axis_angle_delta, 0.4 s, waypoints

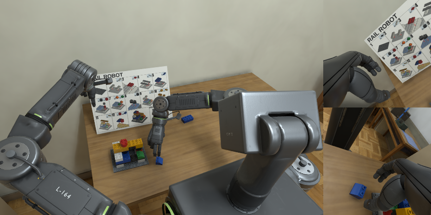R 451 17 82, 0 0 -100, -82 57 0, 47, tips 12 10 105, 20 69 105, 5 69 105, -8 34 55, -18 33 50. L 619 240 289, 0 0 -100, -100 0 0, 41, tips 13 -13 105, 20 -67 105, 5 -66 106, -8 -34 56, -18 -33 50. Base. Camera -57 245 789, 70 -32 -64, -38 -92 4

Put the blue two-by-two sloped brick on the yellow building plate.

right position: -1.0 0.8 -1.9; rotation: 0.04 -0.04 1.00 7.5; gripper: 4.6; thumb: 0.0 0.0 0.0; index: 0.0 -0.1 0.0; middle: 0.0 -0.1 0.0; ring: 0.0 0.0 0.0; little: 0.0 0.0 0.0
left position: 0.0 -0.1 0.0; rotation: 0.54 0.45 -0.71 0.6; gripper: 4.3; thumb: 0.0 0.0 0.0; ring: 0.0 0.0 0.0; little: 0.0 0.0 0.0
base: 0.0 0.0 0.0
